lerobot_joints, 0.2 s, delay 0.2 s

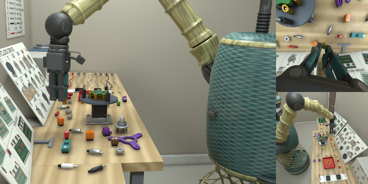R joints 146 13 29 102 -32 -55 57, 732 -87 124, 2 0 -100, 32 95 0, 13. Torso joints 449. Camera 667 894 375, -21 -95 -23, -98 20 5
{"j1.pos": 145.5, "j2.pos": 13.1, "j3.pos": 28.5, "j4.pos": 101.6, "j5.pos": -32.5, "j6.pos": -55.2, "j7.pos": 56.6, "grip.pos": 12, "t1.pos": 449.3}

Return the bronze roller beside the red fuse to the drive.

{"j1.pos": 157.6, "j2.pos": 17.9, "j3.pos": 22.7, "j4.pos": 108.6, "j5.pos": -28.6, "j6.pos": -58.9, "j7.pos": 65.0, "grip.pos": 8, "t1.pos": 450.3}
